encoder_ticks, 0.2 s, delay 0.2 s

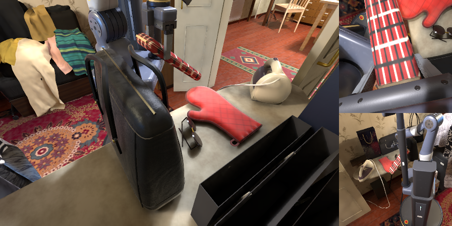R joints -62 0 115 -4 66 109, 194 223 1056, 5 -4 -100, 71 70 0, 84. Torso joints 530. Camera 697 341 1277, -71 -12 -70, -16 99 -1
1345,2050,3357,2005,2794,3287,84,530

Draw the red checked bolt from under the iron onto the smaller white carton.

1348,2048,3356,2009,2795,3283,76,530
